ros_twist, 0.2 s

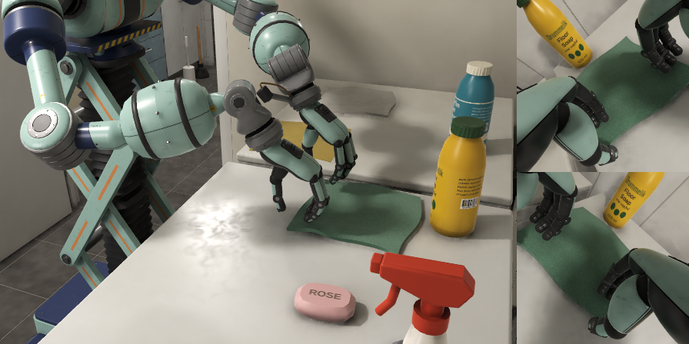R 633 -299 35, -7 -1 -100, 98 16 -7, 34, tips 15 22 124, 21 71 125, 4 72 126, -12 72 121. L 640 -161 37, -7 1 -100, -98 19 7, 35, tips 15 -22 125, 21 -72 125, 4 -72 125, -13 -72 122. Camera 898 -1069 526, -35 81 -46, 92 39 -2

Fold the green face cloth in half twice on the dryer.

right_twist: {linear: {x: -0.003, y: 0.004, z: -0.064}, angular: {x: 0.00, y: 0.01, z: -0.03}}
right_gripper: {position: 0.035}
right_thumb: {thumb_x: 0.000, thumb_y: 0.000, thumb_z: 0.000}
right_index: {index_x: 0.000, index_y: 0.000, index_z: 0.000}
right_middle: {middle_x: 0.000, middle_y: 0.000, middle_z: 0.000}
right_ring: {ring_x: 0.000, ring_y: 0.000, ring_z: 0.000}
left_twist: {linear: {x: 0.004, y: 0.009, z: -0.063}, angular: {x: 0.00, y: 0.00, z: -0.01}}
left_gripper: {position: 0.035}
left_thumb: {thumb_x: 0.000, thumb_y: 0.000, thumb_z: 0.000}
left_index: {index_x: 0.000, index_y: 0.000, index_z: 0.000}
left_middle: {middle_x: 0.000, middle_y: 0.000, middle_z: 0.000}
left_ring: {ring_x: 0.000, ring_y: 0.000, ring_z: 0.000}
